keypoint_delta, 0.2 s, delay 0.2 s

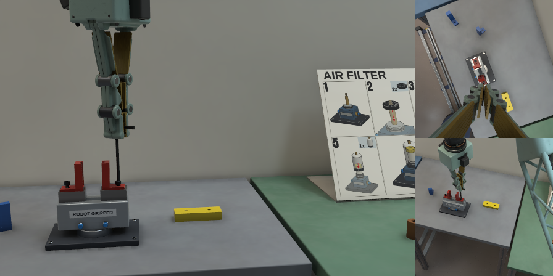R -151 141 819, 0 100 0, 35 0 94, 4. Camera 336, 0 20 98, 100 0 0

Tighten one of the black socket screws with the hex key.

R500497500513500504488500497
